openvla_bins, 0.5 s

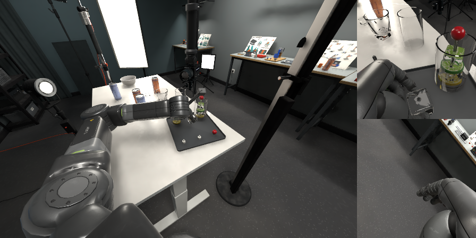R 549 174 6, 4 78 62, 63 -50 59, 96, tips 15 -12 123, 21 106 124, 4 106 125, -13 107 122, -28 104 102. L 66 -4 620, 49 53 69, 42 56 -72, 17, tips 15 -25 124, 15 -69 125, 7 -45 63, -10 -42 56, -22 -42 51. Base. Head 39 36. Camera 463, -4 -78 -62

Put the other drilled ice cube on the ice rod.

127 128 128 128 128 128 255 128 128 128 128 128 128 128 128 128 128 128 128 128 128 128 87 82 95 130 179 169 5 128 128 128 128 128 128 128 128 128 128 128 128 128 128 128 128 128 128 128 128
